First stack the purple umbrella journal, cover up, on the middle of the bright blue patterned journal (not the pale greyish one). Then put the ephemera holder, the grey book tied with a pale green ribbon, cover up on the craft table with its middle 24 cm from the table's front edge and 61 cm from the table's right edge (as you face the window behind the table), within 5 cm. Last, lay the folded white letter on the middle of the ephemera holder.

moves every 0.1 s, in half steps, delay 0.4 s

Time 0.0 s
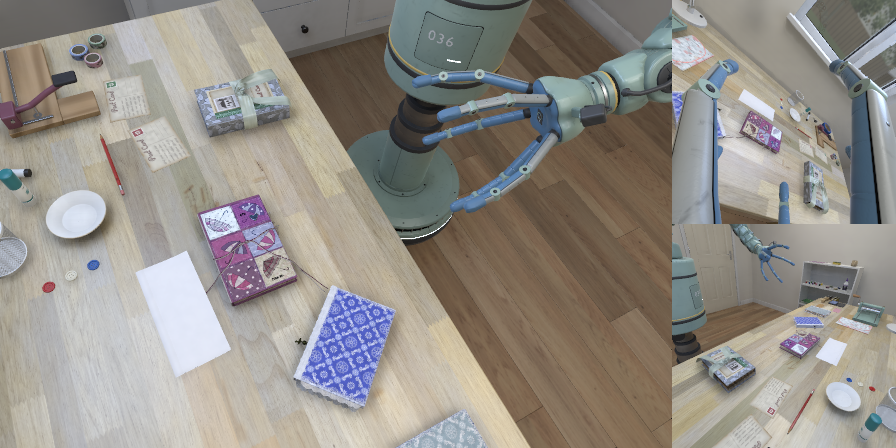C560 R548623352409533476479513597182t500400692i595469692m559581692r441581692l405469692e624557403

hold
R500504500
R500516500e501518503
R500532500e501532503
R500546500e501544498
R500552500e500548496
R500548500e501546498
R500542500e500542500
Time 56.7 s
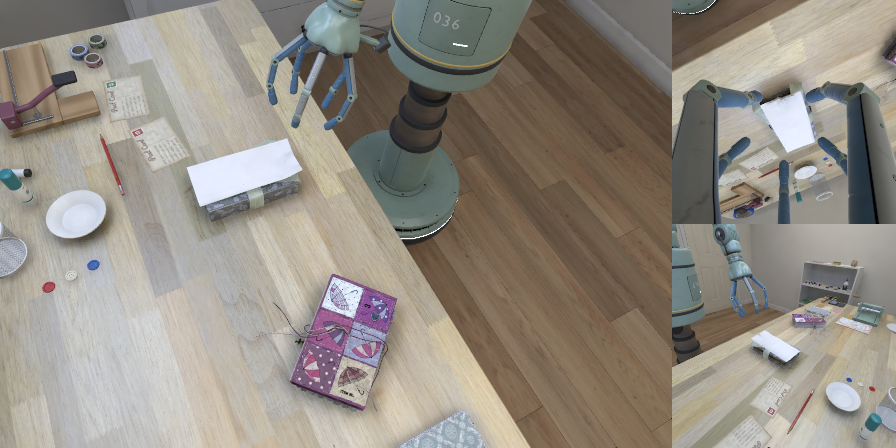C560 R498663406472593478427464442100t500444691i554483691m533545691r467545691l447483691e528538428

done
